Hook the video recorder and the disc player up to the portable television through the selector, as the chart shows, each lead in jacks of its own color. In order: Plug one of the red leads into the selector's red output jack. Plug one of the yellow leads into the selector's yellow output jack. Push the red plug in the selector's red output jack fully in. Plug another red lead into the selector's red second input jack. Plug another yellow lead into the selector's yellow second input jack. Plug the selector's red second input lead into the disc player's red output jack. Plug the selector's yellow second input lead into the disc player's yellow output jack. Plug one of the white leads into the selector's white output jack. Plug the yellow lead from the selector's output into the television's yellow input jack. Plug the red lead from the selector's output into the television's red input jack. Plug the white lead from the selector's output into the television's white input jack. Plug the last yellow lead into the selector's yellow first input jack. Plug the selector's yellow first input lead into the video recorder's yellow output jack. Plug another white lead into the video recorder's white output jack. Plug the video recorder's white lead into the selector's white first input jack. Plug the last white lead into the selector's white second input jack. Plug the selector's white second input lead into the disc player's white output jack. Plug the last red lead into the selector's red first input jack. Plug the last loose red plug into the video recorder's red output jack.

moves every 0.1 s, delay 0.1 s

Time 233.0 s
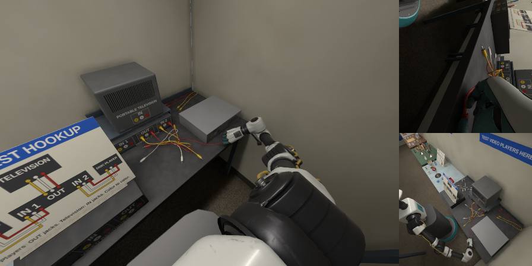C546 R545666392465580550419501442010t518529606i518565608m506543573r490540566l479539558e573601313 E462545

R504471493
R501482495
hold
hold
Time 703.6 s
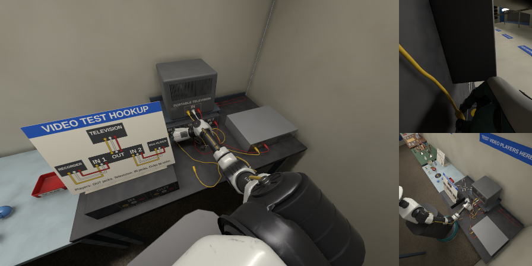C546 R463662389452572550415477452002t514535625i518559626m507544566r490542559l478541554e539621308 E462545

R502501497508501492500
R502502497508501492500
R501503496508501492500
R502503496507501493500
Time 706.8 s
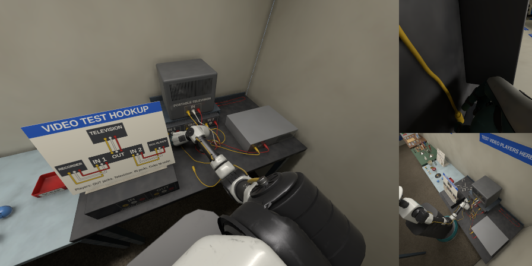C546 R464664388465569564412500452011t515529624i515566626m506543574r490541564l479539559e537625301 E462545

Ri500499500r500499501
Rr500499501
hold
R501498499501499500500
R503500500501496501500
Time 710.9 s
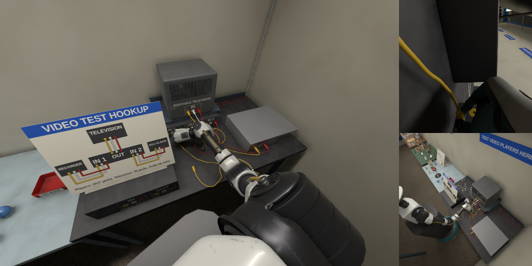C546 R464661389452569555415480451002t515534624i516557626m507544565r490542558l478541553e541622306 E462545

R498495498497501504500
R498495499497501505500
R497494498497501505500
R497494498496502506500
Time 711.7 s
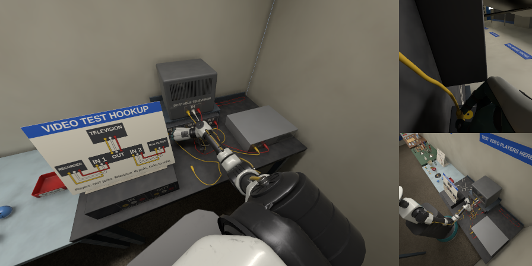C546 R462658388445567550417465457002t515534624i516557626m507544565r490542558l478541553e543621306 E462545

R496494498496502506500
R495495497496502506500
R494496497496502506500
R493496498497502506500
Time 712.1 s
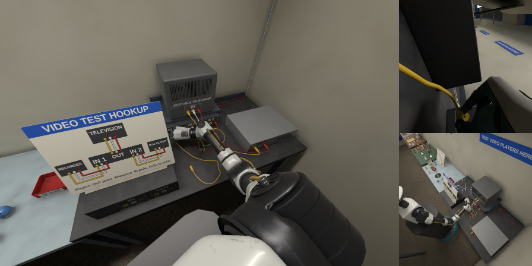C546 R460656388441565548419456461002t515534624i516557626m507544565r490542558l478541553e543621307 E462545

R493496498497503506500
R494497497498503505500
R496498497499502504500
R497498498499501503500
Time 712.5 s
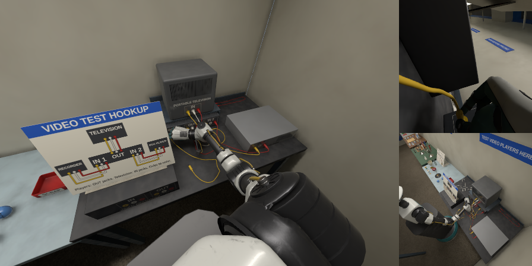C546 R457655387438562547422448466002t515534624i516557626m507544565r490542558l478541553e542621306 E462545

R498498499
hold
hold
hold
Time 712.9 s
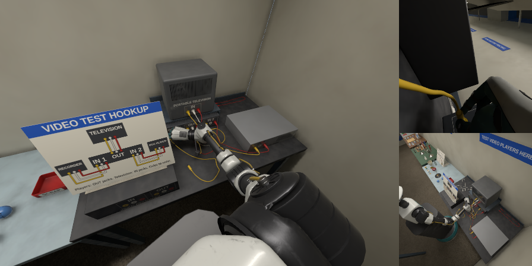C546 R456655387436561547423445467002t515534624i516557626m507544565r490542558l478541553e542622306 E462545

hold
hold
hold
R498498499
R497498499
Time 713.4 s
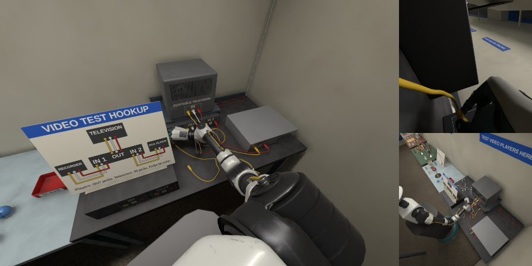C546 R456655387436561547423445467002t515534624i516557626m507544565r490542558l478541553e542622306 E462545

R497498500
R498499500
R498499501
R498498501t502507498m500500501
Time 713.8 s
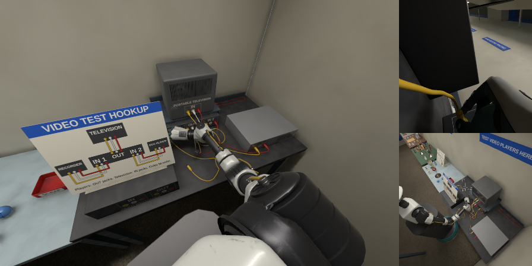C546 R455655388437561547423445467002t515534624i516557626m507544565r490542558l478541553e541621306 E462545

R498498501
R498498501
R498498501
R499497501
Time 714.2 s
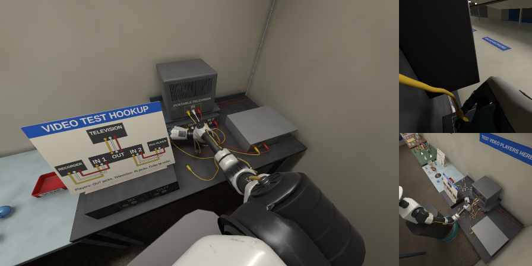C546 R455656389436561547423445467002t516534624i516557626m507544566r490542558l478541553e539621307 E462545

R499498501
R499498502
R499498502t500507498
R500498499t499509498i501492498m500500499
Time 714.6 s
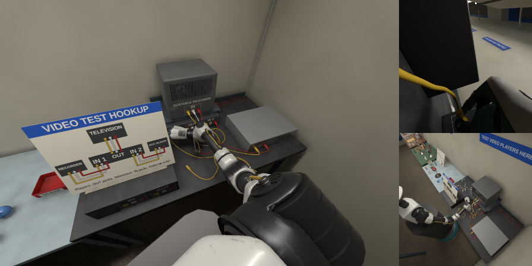C546 R454655389436561547423445467001t517535624i516557626m507544566r490542558l478541553e539621308 E462545

Rm500500498r500501499l501500499
hold
Rr500501498l500501499
hold
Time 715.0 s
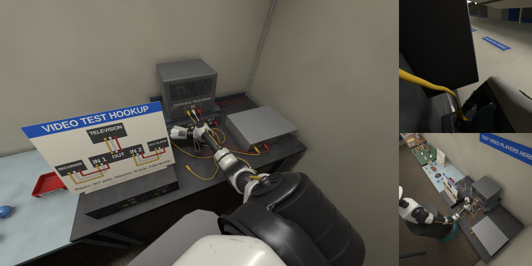C546 R454655389436561547423445467001t516535624i516557626m507544564r490542557l479541552e539621308 E462545

hold
Rt500510496i502489496m500501499
R499500499t500512496i502488496l500500499
Rt500513495i502487495
R499500499
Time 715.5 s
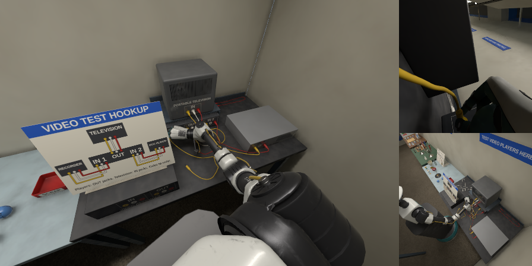C546 R454655389436561547423445467001t516535624i516557626m507545563r490543556l478542551e539621308 E462545

R499499500
Rt500513496
R499499501
R498499502
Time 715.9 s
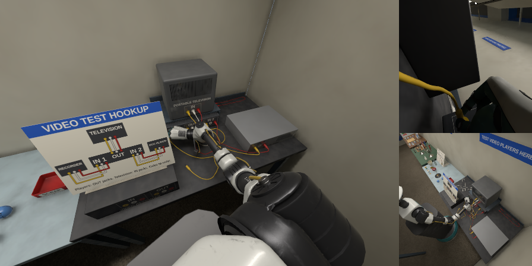C546 R454656389436561547423445467001t516536624i516557626m507545563r490543556l478542551e539621308 E462545

R499498499
hold
hold
hold
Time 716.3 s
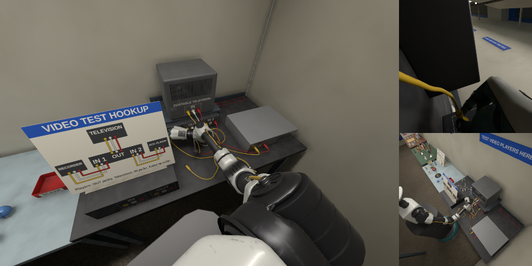C546 R454656389436561547423445467001t515535624i516557626m507545563r490543556l478542551e539621308 E462545

hold
hold
Rt502511497i501491497m500500499
Rt502506498i501495498
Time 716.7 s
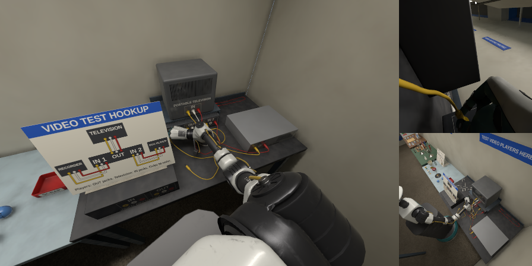C546 R454656389436561547423445467001t514535624i516557626m507545563r490543556l478542551e539621308 E462545

R499498499m500499501r500500501l501499501
Rm500499502r500500502l501499502
R498497499m500499503
R498497500
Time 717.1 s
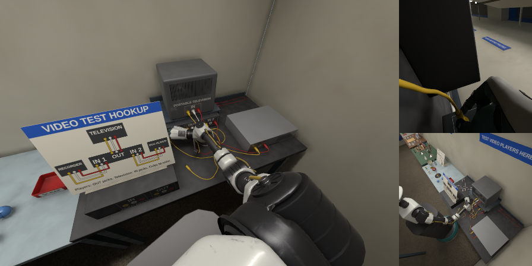C546 R454656389436561547423445467001t515535624i516558626m507545564r490543557l478541552e538621308 E462545

R498497501
R499498501
R499498501
Rt500507498i500493498r500499500
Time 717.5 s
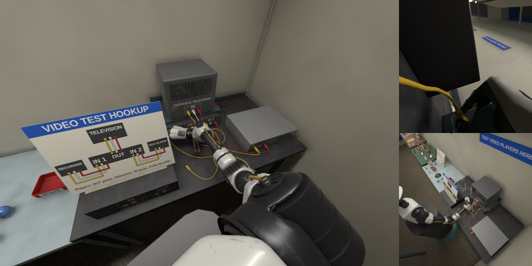C546 R453656390436561547423445467001t516535624i516558626m507544566r490543558l478541553e538621308 E462545

Rt501509498i501492498m500500499
Rt500510497i501490497r500500499l500500499
Rt501511497i502489497m500501498r500501498
Rt501512496i502487496l500501499
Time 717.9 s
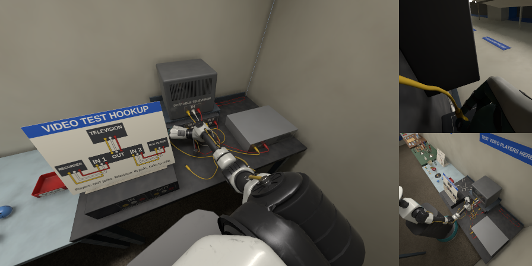C546 R453656390436561547423445467000t516536624i516558626m507544565r490542558l478541552e537620309 E462545

Rt501515495i503485495
R499499501i503484494m500500499
R499499502
hold
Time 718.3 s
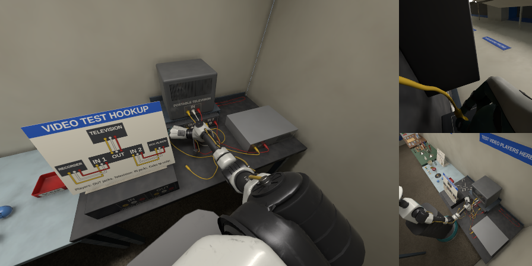C546 R453656390436561547423445467000t516536624i517557626m507545563r490543556l478542551e537620309 E462545

hold
hold
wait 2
R500499501
hold
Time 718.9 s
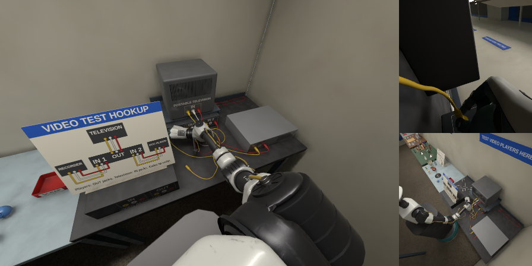C546 R453656391436561547423445467000t516536624i518557626m507545563r490543556l478542551e537620309 E462545

hold
hold
R499498502
R499497503
R498497503
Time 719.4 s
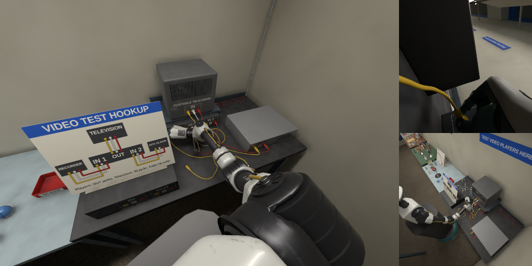C546 R453656391436561547423445467000t516536624i518557626m507545563r490543556l478542551e537620309 E462545

R498498503
hold
hold
R499499502
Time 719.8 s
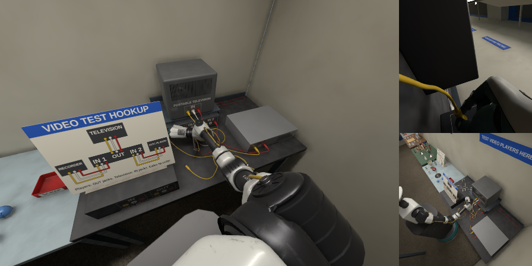C546 R453655392436561547423445467000t517536624i518557626m507545563r490543556l478542551e536620310 E462545

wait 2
R499499503
hold
R498499504
R498499505t501515495
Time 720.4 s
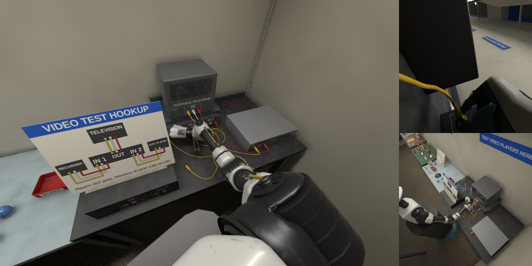C546 R453655392436561547423445467000t517536624i518557626m507545563r490543556l478542551e536619310 E462545

hold
hold
hold
hold
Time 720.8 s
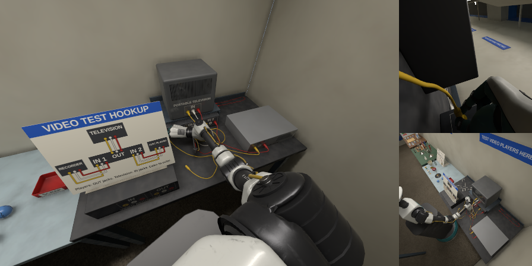C546 R453655392436561547423445467000t518537624i518557626m507545563r490543556l478542551e536619311 E462545

hold
R499500502
R499500501
R500500500
R500499500
R500499500
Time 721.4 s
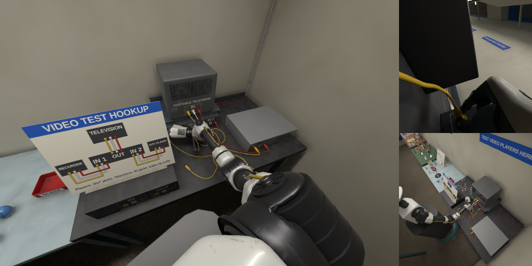C546 R453655392436561547423445467000t517537624i518557626m507545563r490543556l478542551e536619311 E462545

hold
hold
R500498499
hold
hold
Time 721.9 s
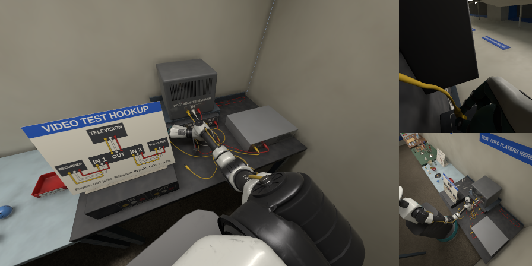C546 R453655391436561547423445467000t517537624i518557626m507545563r490543556l478542551e536620310 E462545

hold
R500498499
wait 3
Rt500510497i500489496
Rt500503499i500497499
Rt500499500i500501500
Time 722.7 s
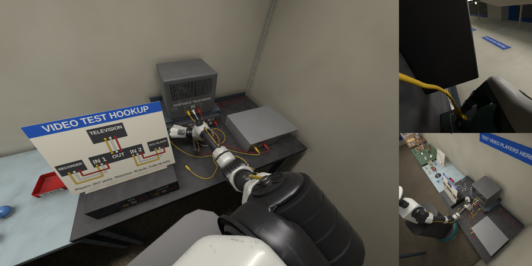C546 R453655391436561547423445467000t516536624i517557626m507545563r490543556l478542551e537620310 E462545

Rt500497500i501503500
Rt500495500i500506500m500500501
Rt499493500i499507499m500499505r500498504l500500503
Rt499496500i498504499m500498507r500499504l501498505
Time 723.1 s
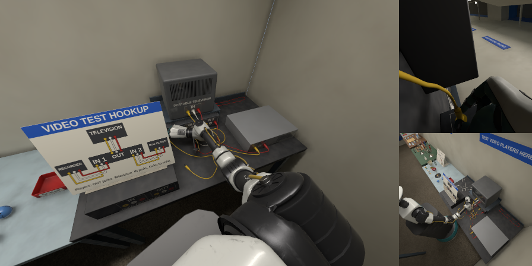C546 R453655391437561547423445467009t516531624i517564626m507545565r490542557l478542552e537620310 E462545

Ri498501499m499499507r500497505l501497504
Ri499499500m499500506r500499505l501498504
R499499497r500500505
R499501497500501499500
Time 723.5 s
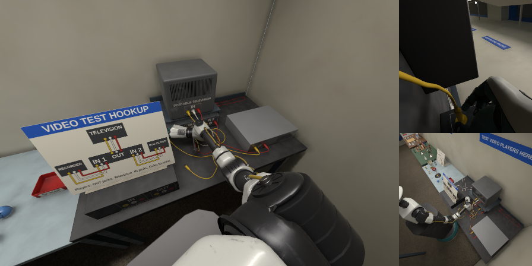C546 R453655391436561547423445467010t515529624i515565625m506543572r490540563l479539557e537620310 E462545

R499501496m500500501r500500502l500500502
R500500496m500500501
R500500496
R500500496500501500500
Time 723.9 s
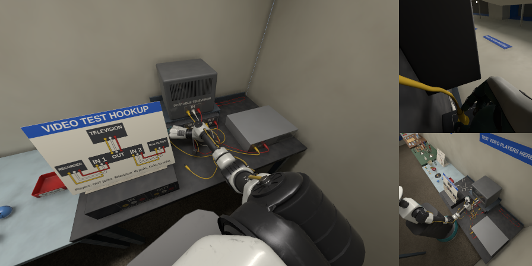C546 R453656390437562548422446468010t515529624i515565625m506543574r490540566l479539559e537620308 E462545

hold
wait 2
Ri500499500
R500497498t500502500i500497499
R500496498t500507499i501492498m500500498r500500498l500500498
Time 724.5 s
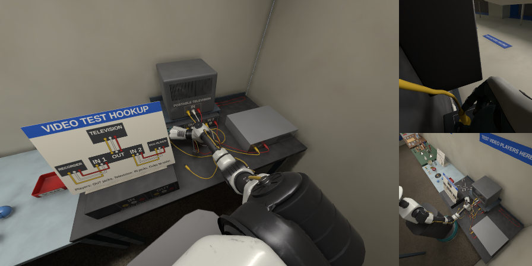C546 R453657390438562548422446468010t515529624i515565626m506543574r490540566l479539560e537621308 E462545

Rt500502500i500497500m500501500r500500499l501500500
Rt500506498i501494498m500500499r500500498l500500499
Rt500501500i500501500m500500501r500500501l500500501
Rt500507498i501495498m500500499r500500499l500500499
Rt501511497i502489497m500500497r500500497l501500497
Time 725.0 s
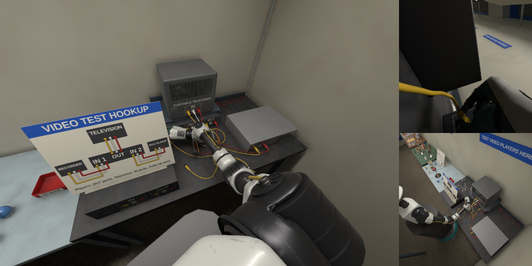C546 R453656390438562548422446468003t515534623i516559624m506544573r490540565l479539559e538621307 E462545

Rt501511496
Rt501510497i501490497m500500497r500500497
R500498498m500500497r500500497l500501498
Rm500500497l500501498
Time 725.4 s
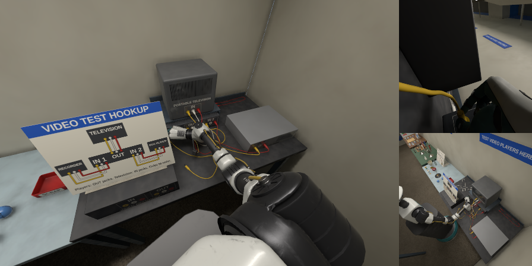C546 R453656390438562548422446468000t516535623i516558624m506544570r490540561l479539556e538621307 E462545

Rt501511497m500500497r500501497l500501498
Rm500500497r500501497l500501498
hold
Rt501510497m500500497r500501498l500501498
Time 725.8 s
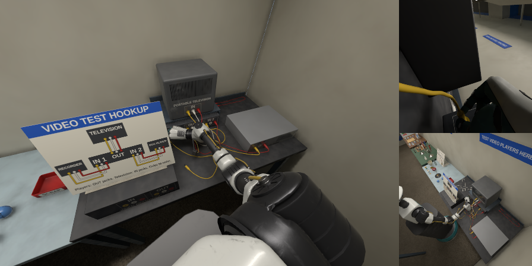C546 R453656390438562548422446468000t515536624i516558624m506544565r490541557l479541552e538621307 E462545

hold
Rt502512496i502488496m500501498r500501499
R499498500t502514495i502486495r499502499
R499498501t502515495
R498498501i503485495
R498498502501500500500
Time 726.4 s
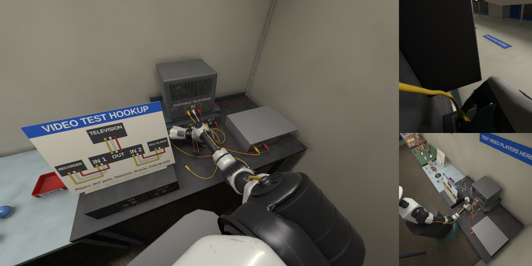C546 R453656390438562548422446468000t516536623i516558624m506545563r490543556l478542551e537621308 E462545

R497498503
R497499504
hold
hold
